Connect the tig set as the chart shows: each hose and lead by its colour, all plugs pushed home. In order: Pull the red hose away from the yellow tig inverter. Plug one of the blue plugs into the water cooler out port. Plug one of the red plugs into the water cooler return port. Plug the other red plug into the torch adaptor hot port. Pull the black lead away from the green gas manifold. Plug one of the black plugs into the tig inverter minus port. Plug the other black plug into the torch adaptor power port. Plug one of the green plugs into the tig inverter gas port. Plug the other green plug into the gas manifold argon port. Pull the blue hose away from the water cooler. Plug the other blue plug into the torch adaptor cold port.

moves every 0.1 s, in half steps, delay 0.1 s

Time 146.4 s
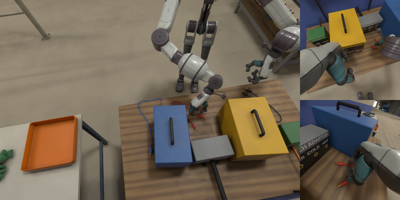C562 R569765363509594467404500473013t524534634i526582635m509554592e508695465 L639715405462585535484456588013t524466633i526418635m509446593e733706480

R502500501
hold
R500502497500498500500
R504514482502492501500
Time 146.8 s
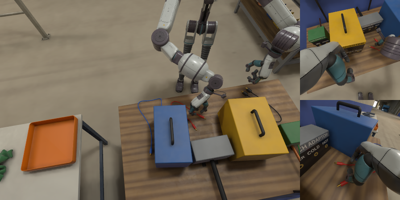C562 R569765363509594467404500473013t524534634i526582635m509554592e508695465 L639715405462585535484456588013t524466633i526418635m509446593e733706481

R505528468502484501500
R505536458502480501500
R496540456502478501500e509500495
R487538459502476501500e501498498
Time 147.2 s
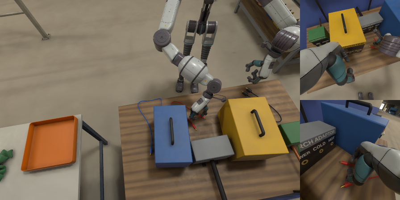C562 R570771357512595470407500463013t524534634i526582635m509554592e511695465 L639715405462585535484456588013t524466633i526418635m509446593e733706481

R476536463500476500500e493502502
R472532471500480500500
R475530480500486500500
R481526488500490500500
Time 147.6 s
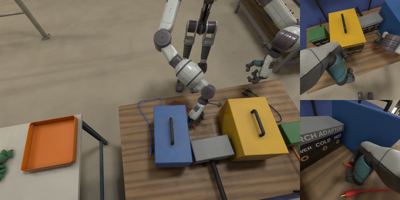C562 R566778350516595474414500449013t524534634i526582635m509554592e511695464 L639715405462585535484456588013t524466633i526418635m509446593e733706480

R487522490500494500500
R494522495500496500500
R497520498
R498512499
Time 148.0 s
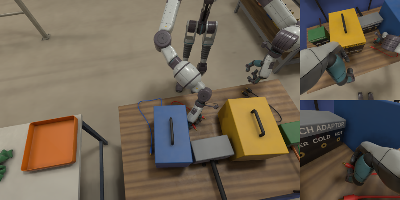C562 R564783348517595475416500445013t524534634i526582635m509554592e511697465 L639715405462585535484456588013t524466633i526418635m509446593e733706480

R500504500
hold
hold
R500502500
R500506500
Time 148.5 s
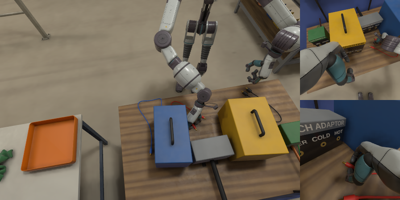C562 R564784348517595475416500445013t524534634i526582635m509554592e511698465 L639715405462585535484456588013t524466633i526418635m509446593e733706480

R500510500
R500512500498500499500
R500510500
R500512500
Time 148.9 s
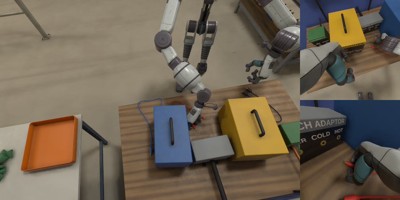C562 R564786348517595474416500445013t524534634i526582635m509554592e512699466 L639715405462585535484456588013t524466633i526418635m509446593e733706480

R500512500
R500500500
hold
hold
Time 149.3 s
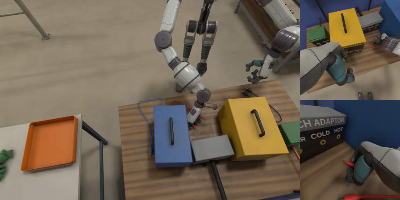C562 R564787348517595474416500445013t524535633i526582635m509554592e512700466 L639716405462585536484456588013t524466633i526418635m509446593e733706481

hold
Rt501500500
hold
R500500500t500503500i500497500
Rt500505500i501495500
hold
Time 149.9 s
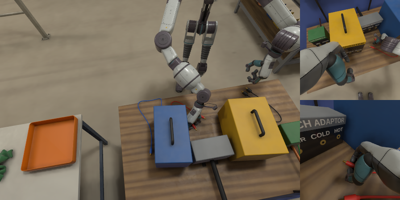C562 R564787348517595474416500445012t525535633i526581635m509554592e512700466 L639715405462585535484456588013t524466633i526418635m509446593e733706480

Ri501495500
Ri500495500
Rt500501500i500495500
Rt500498500i500499500
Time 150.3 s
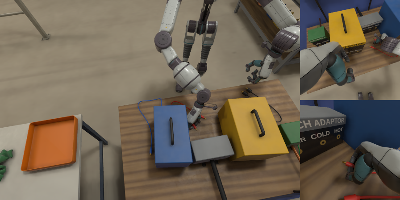C562 R564787348517595474416500445005t525539633i527575636m509554592e512700466 L639715405462585535484456588013t524466633i526418635m509446593e733706480

Rt500501499i500498499m500500499
R500502500t500504497i501496497m500500496
R500504500t501507497i501495497
Rm500500496
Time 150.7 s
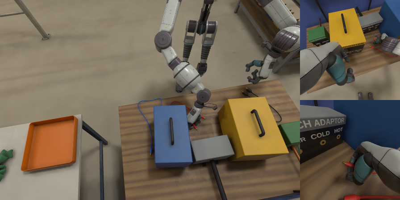C562 R564787348517595474416500445004t524539633i527573635m509554591e512700466 L639715405462585535484456588013t524466633i526418635m509446593e733706480

R500502500t501507499i501494498m500500496
Rm500500496
R500504500m500500496
Rm500500496
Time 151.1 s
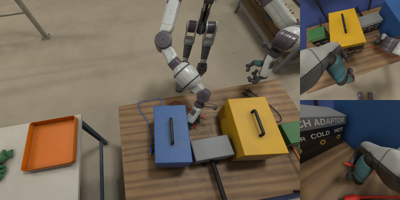C562 R564787348517595474416500445002t525541632i527572635m509554585e512700466 L639715405462585535484456588013t524466633i526418635m509446593e733706480

R500504500
Rt500505498m500500497
R500502500
Rm500501498
hold
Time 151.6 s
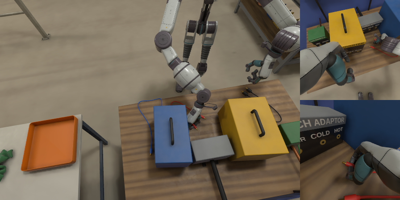C562 R564787348517595474416500445002t524541632i527572635m509554581e512700466 L639715405462585535484456588013t524466633i526418635m509446593e733707480

hold
R509488507500506500500t501508497i501492496
R519474515500514500500t502514494i503486493m500500501
R523464516498516499500t503519491i504482490
R524464519498516499500m500501500
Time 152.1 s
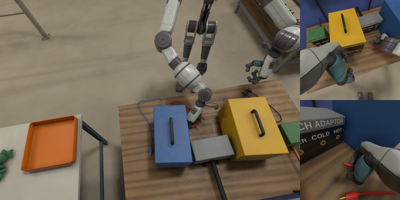C562 R566785349516595473414500449002t524541632i528572635m509555579e512700466 L639715405462585535484456588013t524466633i526418635m509446593e733707480

R519470525500516500500t503520491i503481490
R514474531500516500500m500500499
R505478542500518497500e483496505
R496482553498518496500m500500499e471500511
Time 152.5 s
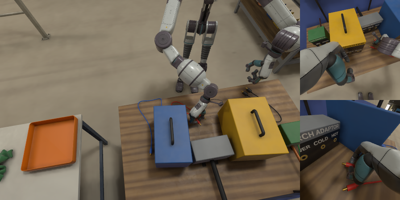C562 R570778354514594470409500459001t523542632i528571635m509556579e512700466 L639715405462585535484456588013t524466633i526418635m509446593e733706480

R491484564499518494500e460506519
R486490576501518496500e455512525
R481488576499518494500e452512529
R473490573501518493500e451512533
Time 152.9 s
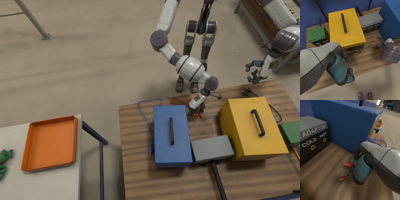C562 R568774367513593467404503472001t522542633i528571635m509556579e504701470 L639715405462585536484456588013t524466633i526418635m509446593e733707480

R461494569502520494500e450510534
R449496562502520494500t506519490e447508535
R437498547503518492500e446504536
R428502533506514492500e446500536
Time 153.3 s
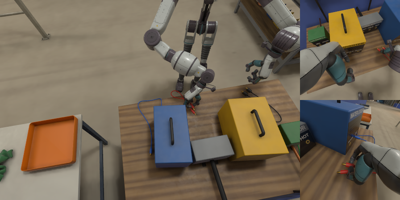C562 R560772382512592464401507485001t522542633i528571635m509556579e493703477 L639715405462585535484456588013t524466633i526418635m509446593e733707480

R426502523507512495500e451496533
R430506518507510495500e457496529
R437506512505508497500e463496527
R444508507504506498500e470494522
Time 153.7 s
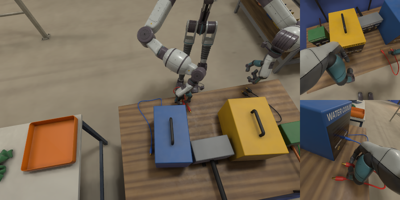C562 R545773387514593466401513495001t523542633i528571635m509556579e483703484 L639715405462585535484456588013t524466633i526418635m509446593e733707480

R449510503504502498500
R450512502504500501500
R459510501504500501500
R468508498
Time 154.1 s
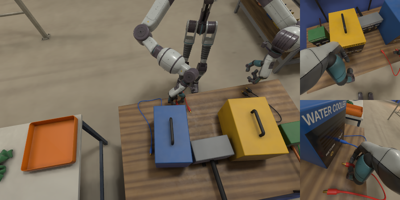C562 R534775389514594469401514497001t523542633i528571635m509556579e477702488 L639715405462585535484456588013t524466633i526418635m509446593e733706480

R484504498
hold
hold
R500500487504506495500
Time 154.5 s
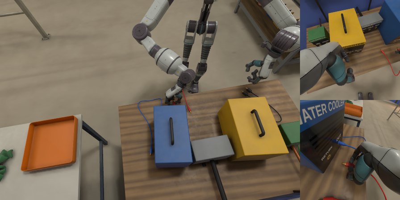C562 R530776388514594470401514498001t523542633i528571635m509556579e475701490 L639715405462585535484456588013t524466633i526418635m509446593e733706480

R498498473506512489500
R497498465504514488500e518496481
R496498469503512490500
R497498478503510492500
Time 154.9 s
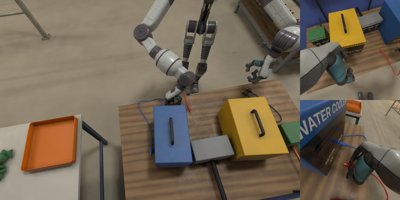C562 R530776384517594471402519505001t523542633i528571635m509556579e478701487 L639715405462585535484456588013t524466633i526418635m509446593e733706480

R500498484503508492500
hold
R498500499t506520490
hold
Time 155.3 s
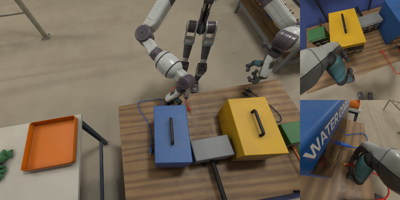C562 R530776380521594472404524511001t523542633i528571635m509556579e481701485 L639715405462585535484456588013t524466633i526418635m509446593e733706480

hold
hold
R501500498
R501500496
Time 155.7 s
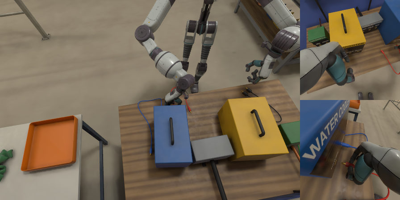C562 R530775380520594472404524511001t524542633i528571636m509556579e481701485 L639715405462585535484456588013t524466633i526418635m509446593e733707480

R502500491
R500500490
R501500488
R503498490
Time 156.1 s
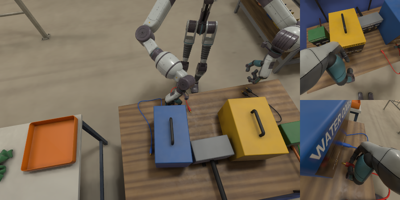C562 R530776379520594472404524511001t524542633i528571636m509556579e482701484 L639715405462585535484456588013t524466633i526418635m509446593e733707480

R503498490
R502498491
R500500490
R499500489
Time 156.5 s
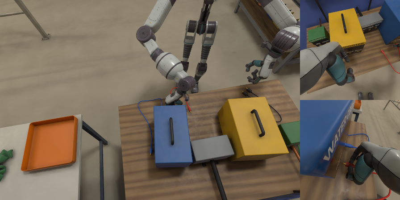C562 R530775377520594472404524511001t524542633i528571636m509556579e483701483 L639715405462585535484456588013t524466633i526418635m509446593e733707480

R499500489
R500500490
R503500490
R501498488
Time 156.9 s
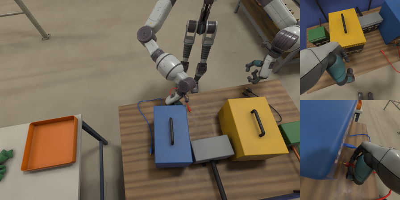C562 R530775374520594472404524511001t524542633i528571636m509556579e485701482 L639715405462585535484456588013t524466633i526418635m509446593e733707480

R500500500
hold
hold
hold
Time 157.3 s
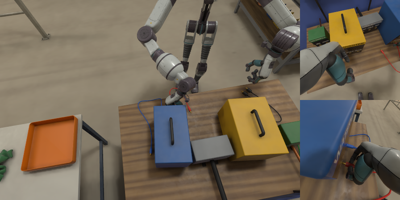C562 R530775374520594472404524511001t524542632i528571636m509556579e485701482 L639715406462585535484456589013t524466633i526418635m509446593e733706480

hold
hold
R502500504
R501500508t505519491i503481488
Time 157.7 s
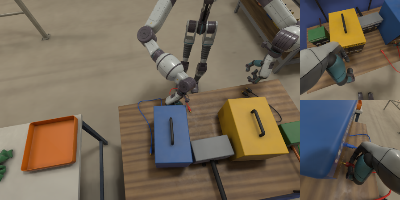C562 R530775374520594472404524511001t524542632i528571636m509556579e485701482 L639715405462585535484456588013t524466633i526418635m509446593e733707480

R499500507
hold
hold
hold
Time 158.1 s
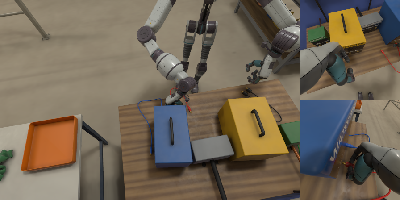C562 R530775375520594472404524510001t525542633i528571636m509556579e484702483 L639715405462585535484456588013t524466633i526418635m509446593e733707480

R500500500
R501498498
R504494495
R503496492
R501498493497498500500
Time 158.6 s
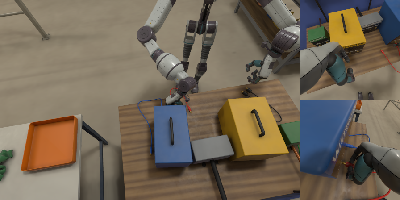C562 R531775375520594472404524511001t525542633i528571636m509556579e484702482 L639715405462585535484456588013t524466633i526418635m509446593e733707480

R499500494497494500500
R497500495497490500500
R498500493497492500500
R497500490497496500500
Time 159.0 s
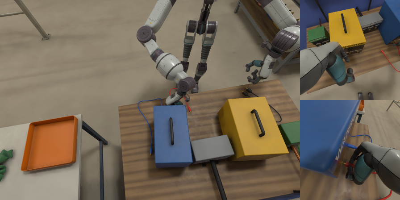C562 R531775374521593472403524506001t525542633i528571636m509556579e484701482 L639715405462585535484456588013t524466633i526418635m509446593e733707480

R499500489
R500498487
hold
hold
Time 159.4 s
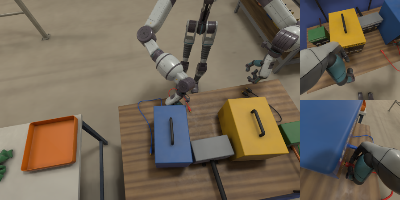C562 R530775372522593471403524504001t525542632i528571636m509556579e484701482 L639715405462585535484456588013t524466633i526418635m509446593e733707480

hold
hold
hold
R501498493
R500498490
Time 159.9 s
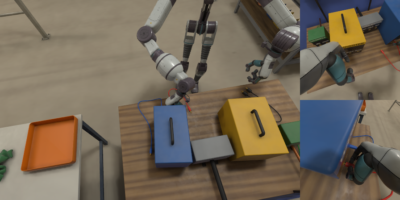C562 R530775372522593471403524504001t525542633i528571636m509556579e484701482 L639715405462585535484456588013t524466633i526418635m509446593e733707480

R500498487
R500498484
R501498483
R502498481t507519491
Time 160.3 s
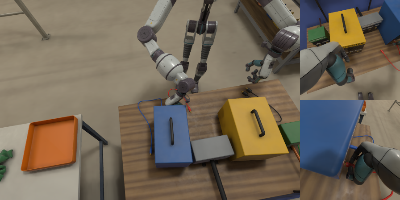C562 R530775371522593471403524504001t524542632i528571636m509556579e485701482 L639715406462585535484456589013t524466633i526418635m509446593e733707480

R500498480t503519490
R500498480
hold
hold
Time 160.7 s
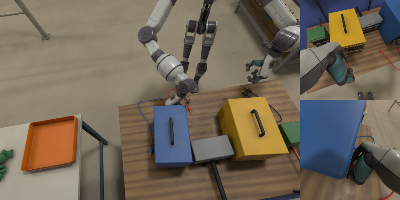C562 R530775370522593471403524505001t522542632i527571635m509556579e486701481 L639715406462585535484456589013t524466633i526418635m509446593e733707480

hold
R501498493
R501498498
R502498501
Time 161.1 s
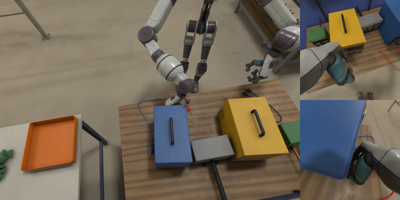C562 R530775370521593470403524505001t522542632i528571635m509556579e486701481 L639715405462585535484456589013t524466633i526418635m509446593e733706480

R502498504
Re496492499
hold
hold
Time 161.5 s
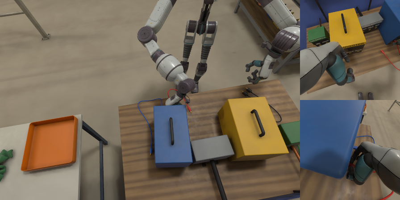C562 R530775370522593471403524505001t523542632i528571635m509556579e485701481 L639715405462585535484456588013t524466633i526418635m509446593e733706480

hold
Rt502510496i502490495
R500498503t499500500i500499500
Rt500499500i499500500
Ri499500499
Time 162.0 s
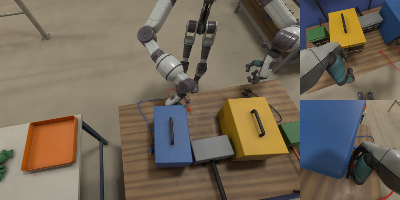C562 R530775370522593471403524505003t523541633i528572636m509556579e485701481 L639715405462585536484456588013t524466633i526418635m509446593e733707480

Rt500500499i500500499
Rt500499499i500501499
Rt500495500i500505500m500500501
Rt501491501i499510499m500499506
Rt501494501m500500507
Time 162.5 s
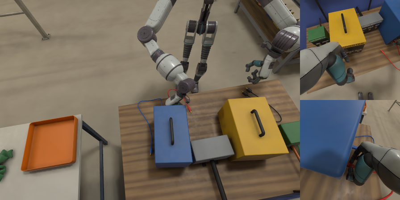C562 R530775371522593471403524504007t523538632i527575636m509556579e485701481 L639715405462585536484456588013t524466633i526418635m509446593e733707480

Rt501498500i499504500m500500507
Rt500502500m500500507
Rt500502500m500499506
Rm500499505
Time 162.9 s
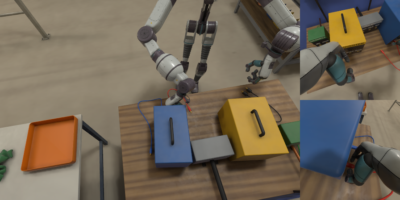C562 R530775371522593471403524504016t524533633i526583635m509555588e485701481 L639715405462585535484456588013t524466633i526418635m509446593e733707480

hold
hold
R494476513
R489454530500498500500 L500502500500498500500
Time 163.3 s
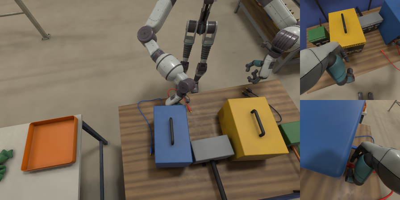C562 R530775371522593471403524504014t524534633i526582635m509554593e485701481 L639715405462585535484456588013t524466633i526418635m509446593e733707480

R483436545500492497500 L500506500496492502500
R480436555502486494500e431470542 L500516497490482503500
R478444557502480491500 L500526497486474504500
R482454552503474490500 L499530494483470505500
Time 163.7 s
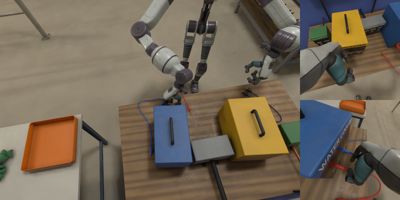C562 R527762380526593472404526498014t524534633i526582635m509554593e474696488 L639718404458586528477460589013t524466633i526418635m509446593e734708483

R484464549504472488500 L501534493482468504500
R485464544504472488500 L501532493482468504500
R487464546503472490500 L502534494482468504500
R489462547503472490500 L504536495482468504500
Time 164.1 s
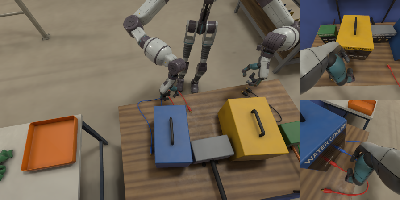C562 R524754391537591480408533480014t524534633i526582635m509554593e462692498 L639725402451587507458469585013t524466633i526418635m509446593e736713490

R490458548505472491500e454466548 L504538498482468504500
R492456549505470491500e457464545 L504542498482468504500
R494452549503470492500e460466545 L507542498482468504500
R496454553505470494500 L508546499483468505500
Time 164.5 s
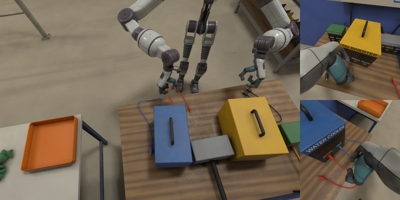C562 R523745401545589490416539462014t524534633i526582635m509554593e452685508 L640733400449585484440478577013t524466633i526418635m509446593e736720498

R496448550503470492500 L507542498483466505500
R494452549505470491500 L507542498483466505500
R492458549506472492500 L505540497483466502500
R489460547506472492500 L505538494483466502500e466542521
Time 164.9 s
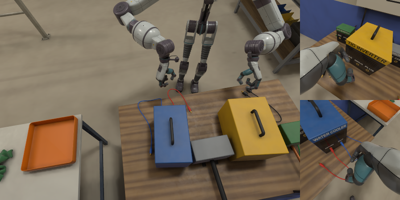C562 R522735413550587503428544447014t524534633i526582635m509554593e445680518 L642741399452580463424484563013t524466633i526418635m509446593e732729506

R487462546506472492500 L503536492484466500500
R485466544507474491500 L503536490484466500500
R484468543507476491500 L500532490484466500500
R482470542506476492500 L500530490484468500500
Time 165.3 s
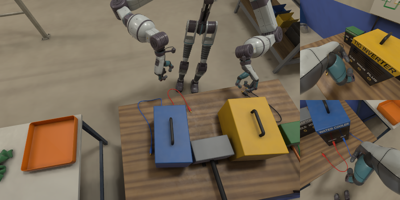C562 R520727423553583516441549436014t524534633i526582635m509554593e440675526 L644748396463574443411489544013t524466633i526418635m509446593e724738510

R483474538508480493500 L500526490486470499500
R485478532508482493500 L499522492488474499500e457526499
R489484524507486495500 L501518493491480498500
R492486517502490497500 L501514493494486498500
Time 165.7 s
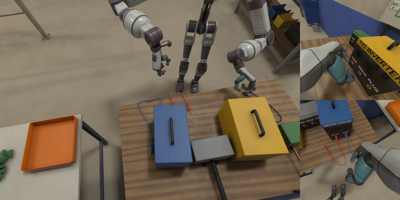C562 R517722431553580527453555431014t524534633i526582635m509554593e437671532 L644752394475567430404492527013t524466633i526418635m509446593e714745512

R497494510501494498500 L500512497498492499500
L501502498498496499500
hold
hold
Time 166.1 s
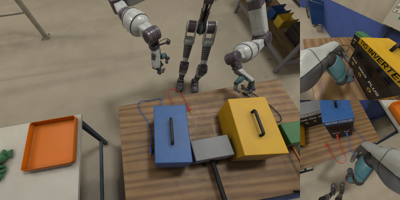C562 R516720433553579530456556429014t524534633i526582635m509554593e437670534 L645754393480566428403494522013t524466633i526418635m509446593e711747511

hold
B500499500
B501497502
B502495503
B502492504
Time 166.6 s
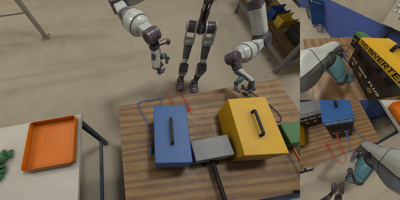C562 R516720433553579530456556429014t524534633i526582635m509554593e436670534 L645754394480566428403494522013t524466633i526418635m509446593e711747512

B503490505
B504488507
R497500500 B504486508
B504484509
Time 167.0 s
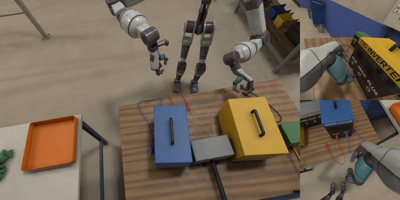C562 R513720431552579531458556429014t524534633i526582635m509554593e433670531 L643754394481566427402494520013t524466633i526418635m509446593e707747513

B505482510
B506480512
B507477513
B508476513
